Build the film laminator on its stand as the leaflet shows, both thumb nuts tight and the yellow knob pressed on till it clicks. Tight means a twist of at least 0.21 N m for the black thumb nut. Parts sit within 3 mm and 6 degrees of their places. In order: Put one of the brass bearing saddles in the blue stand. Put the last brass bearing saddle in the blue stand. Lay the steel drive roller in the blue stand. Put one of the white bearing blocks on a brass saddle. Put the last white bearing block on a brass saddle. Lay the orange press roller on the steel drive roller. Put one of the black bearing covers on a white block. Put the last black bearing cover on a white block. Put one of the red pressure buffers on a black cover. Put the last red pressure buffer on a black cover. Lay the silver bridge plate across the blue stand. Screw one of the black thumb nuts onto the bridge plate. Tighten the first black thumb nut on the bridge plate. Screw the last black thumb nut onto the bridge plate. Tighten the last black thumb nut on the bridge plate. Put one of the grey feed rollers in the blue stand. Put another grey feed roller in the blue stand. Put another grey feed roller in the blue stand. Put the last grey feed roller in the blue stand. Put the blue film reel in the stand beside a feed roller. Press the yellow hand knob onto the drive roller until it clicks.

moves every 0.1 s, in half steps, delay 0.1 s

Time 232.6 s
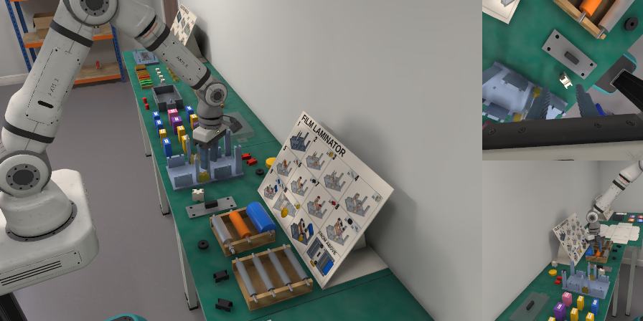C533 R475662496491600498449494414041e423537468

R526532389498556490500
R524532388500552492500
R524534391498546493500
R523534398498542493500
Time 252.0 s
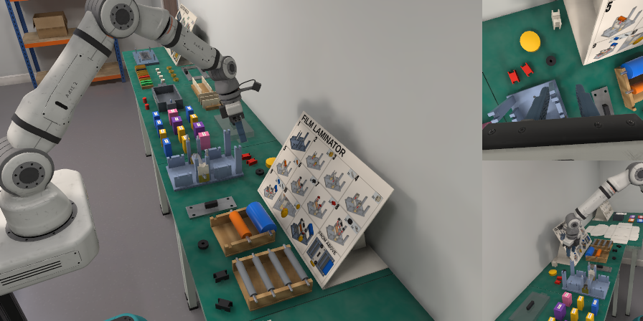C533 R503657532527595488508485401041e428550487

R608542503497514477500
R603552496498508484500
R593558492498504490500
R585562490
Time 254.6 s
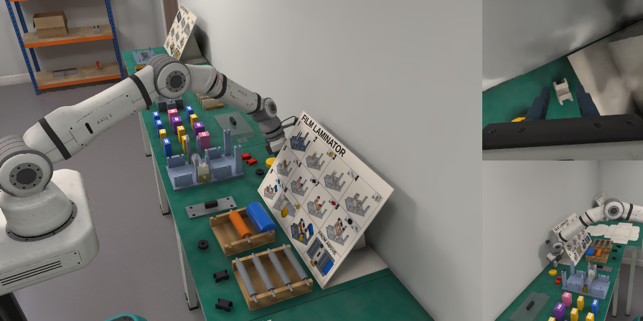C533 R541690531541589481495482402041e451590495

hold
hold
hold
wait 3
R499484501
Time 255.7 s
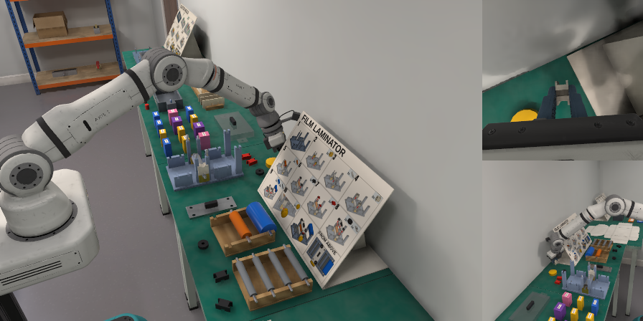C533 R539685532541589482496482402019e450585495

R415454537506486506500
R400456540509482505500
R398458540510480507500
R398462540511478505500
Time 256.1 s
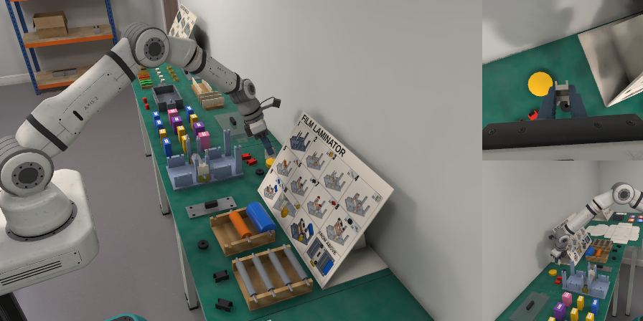C533 R520674540540591491507487401019e440570495

R399462539511478505500
R396460536510478504500
R396456533510480504500
R396454522509482503500
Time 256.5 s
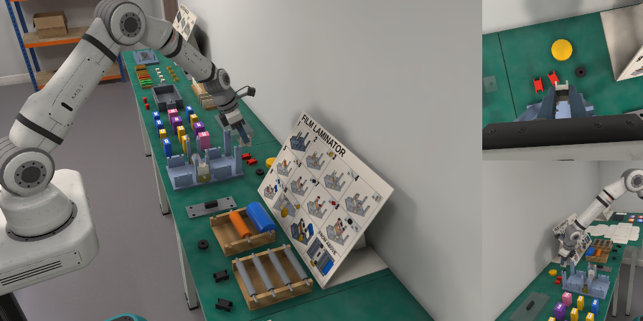C533 R499666547538592504523495403019e428555493

R397450512509484503500
R394452507506488503500
R391458507503492503500
R394472509501496501500
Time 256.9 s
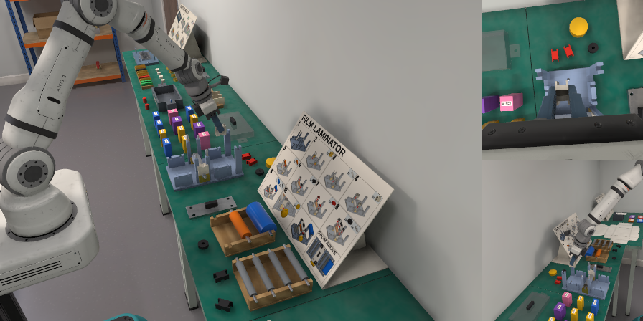C533 R480657549536592512532500405019e415542488

R403482512
R420496512
R437506511
R462514508
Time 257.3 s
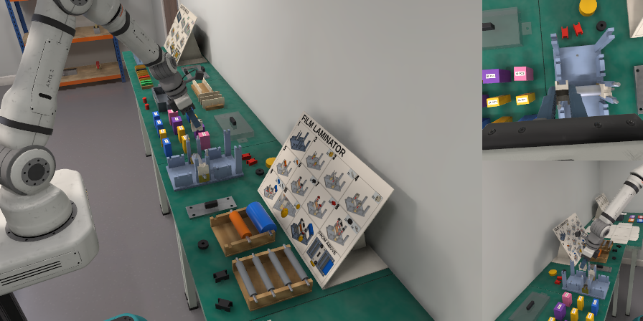C533 R459653552536592514534501406019e403536486

R482514505
R494510503
hold
hold
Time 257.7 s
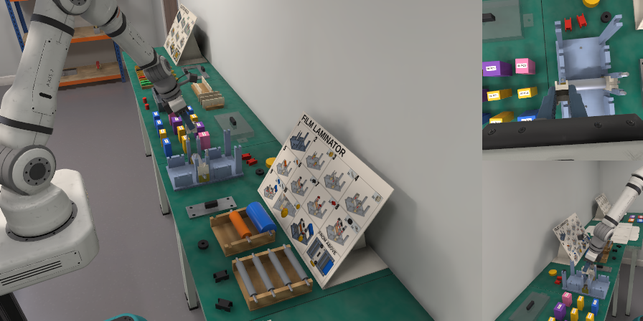C533 R455656553535593513534501406019e402536488

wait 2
R503508500
R503516500
R503524500
R500526500
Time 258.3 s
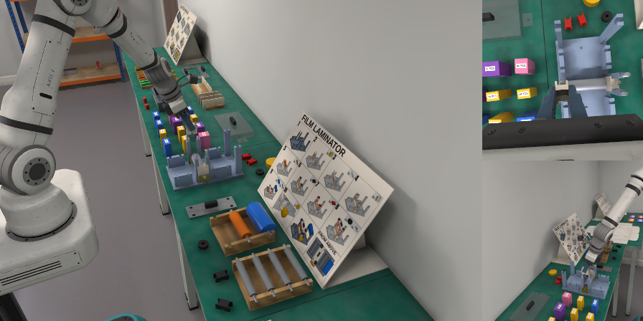C533 R456657553535593514534501406019e402537489

R500524500
R500516500
R500508500
hold
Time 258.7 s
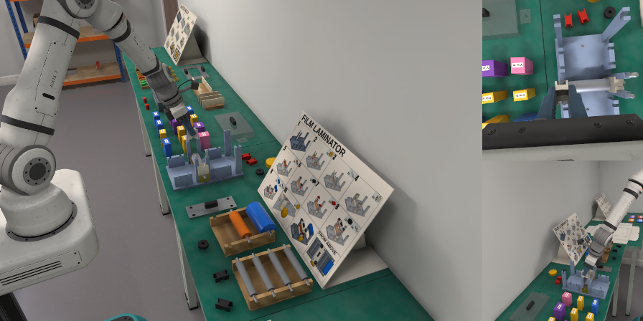C533 R456662553535593513534501406019e404539491

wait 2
R499500499
R499502499
R499504499
R500510500
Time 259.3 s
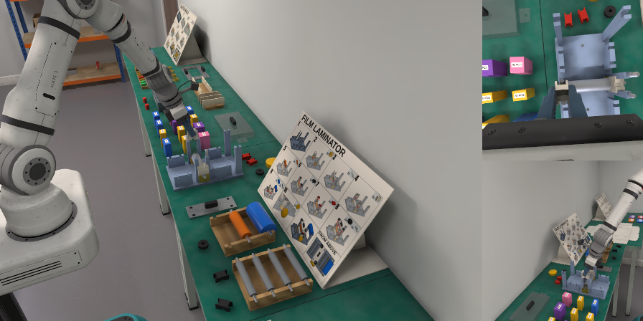C533 R456663553535593514534501406019e404539491

R500520500
R500530500
R500546497
R499554499
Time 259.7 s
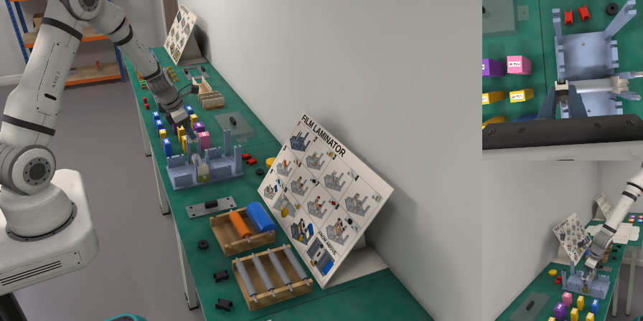C533 R456666553535593514534501406019e405541493

R499554499
R499546499
R500536497499500501500
R500524497
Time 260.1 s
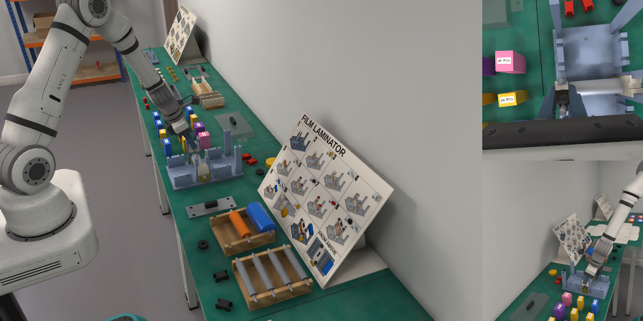C533 R456676553536592514534501406019e408546499

hold
hold
hold
R500504497499500501514
R500504497499500501509
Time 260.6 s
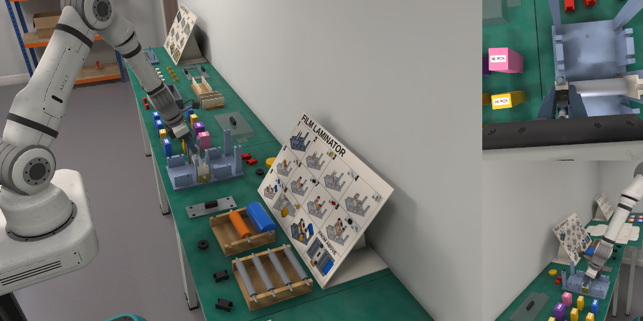C533 R456679553536592514534501406019e409548500

hold
hold
R500496500
R499482501
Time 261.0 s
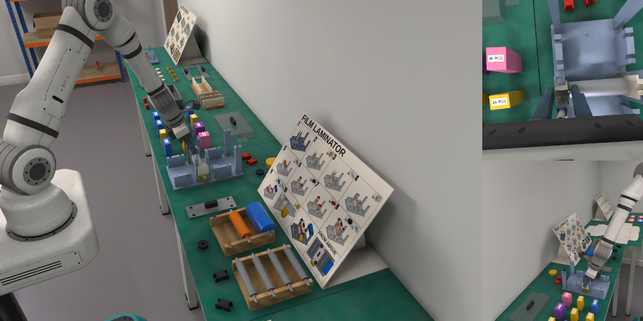C533 R456680552536592513534500406028e409548500

R499466501
R500444500
R501426499
R503422497501502501500
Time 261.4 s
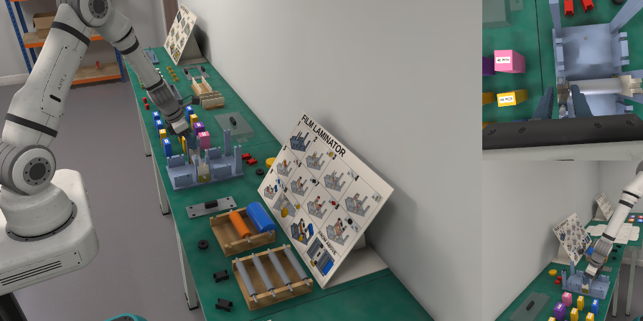C533 R456673553536592513534500406028e407545497

R503428491501504501500
R514446471502510504500
R526462450504518507510
R539478424507526510500
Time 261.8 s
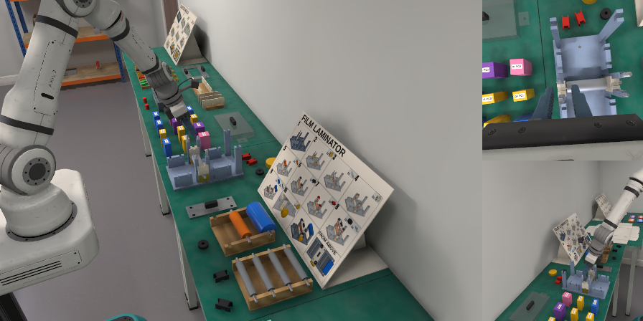C533 R457659550535593513531502405028e403537488

R547488410509534511500
R550498401509540514500
R552504403509544517500
R550508401509548517500
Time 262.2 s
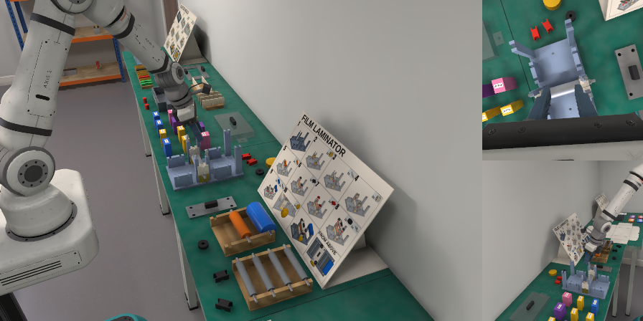C533 R466656533530595511508509401038e407533478

R551510400509550517500
R550514398506552517500
R547518399506554517500
R546520400505556515500
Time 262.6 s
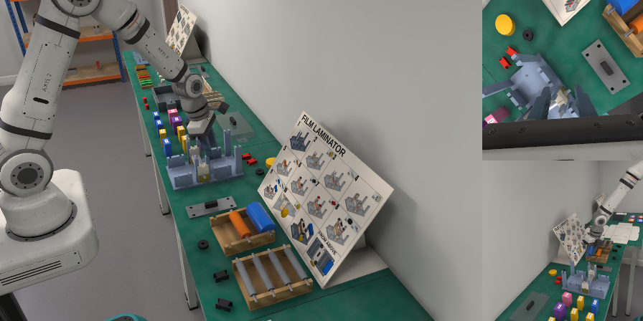C533 R478658512521597508472514405038e414533470

R546522400503556517500
R543524400502554516500
R540526400500552514500
R537528397499548513500
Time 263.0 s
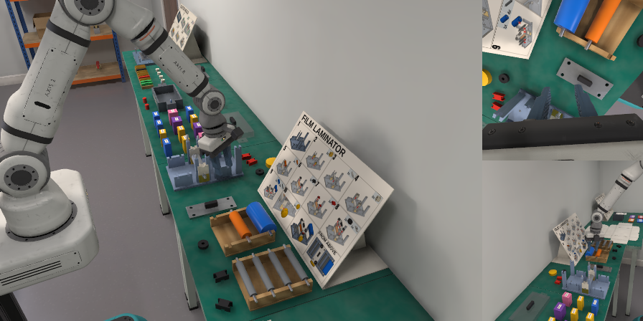C533 R487663491512599505437512423038e424536463

R534528397499546513500
R530532402499540510500
R526536412497534509500
R517538430497524506500
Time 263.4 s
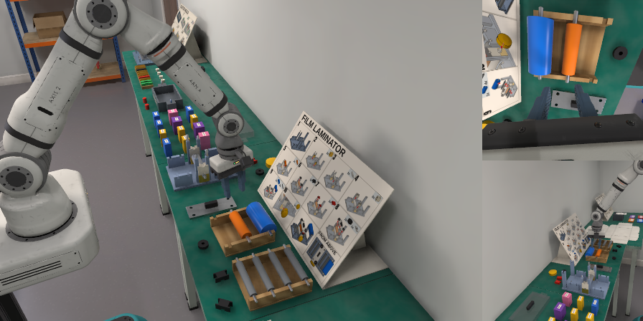C533 R495669470504600502415505448038e433540455

R512538450497518503500
R506530473499510501500
R503520489499506501500
R501510496
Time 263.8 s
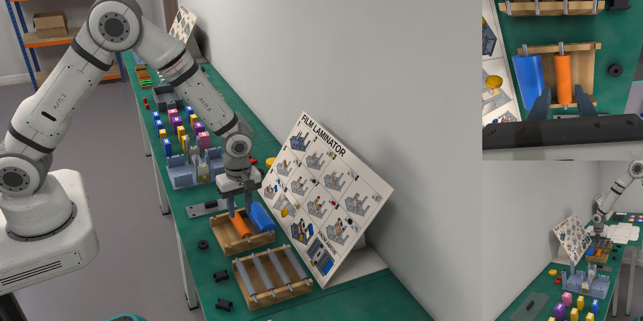C533 R498676459502600501408502460038e440545450

hold
hold
hold
R499510501
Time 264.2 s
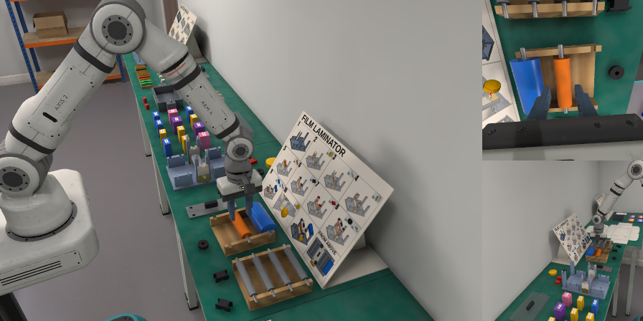C533 R498678458501600500408501461038e441546450

R497520503
R497532503500502500500
R499538501
R500538500
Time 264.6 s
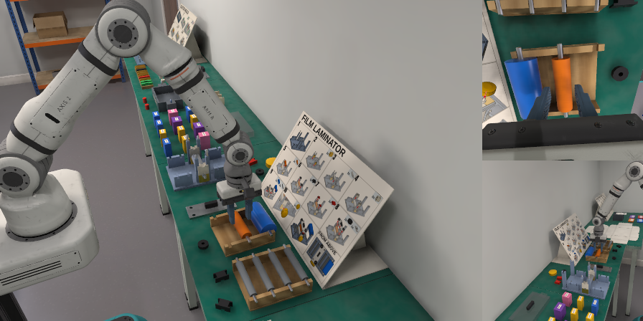C533 R498682459501600500408501462038e443548451

R500532500
R500522500
R500514500
hold
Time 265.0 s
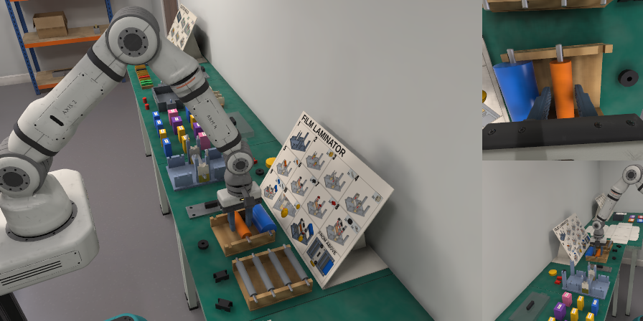C533 R498688459501600500408501462038e447552451

hold
hold
R499500499500500500484
hold
hold
